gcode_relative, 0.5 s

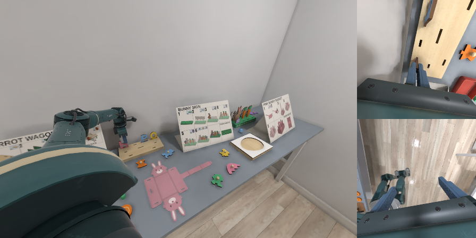R 274 -395 418, 0 0 -100, 0 -100 0, 110. L 323 724 75, 0 0 -100, -37 -93 0, 5. Base. Head 41 30. Camera 97 60 591, 65 57 -50, 66 -75 0

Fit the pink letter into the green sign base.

T2 G91 G1 X2.5 Y-4.1 Z27.5 A0.0 B0.0 C0.0 S0.2
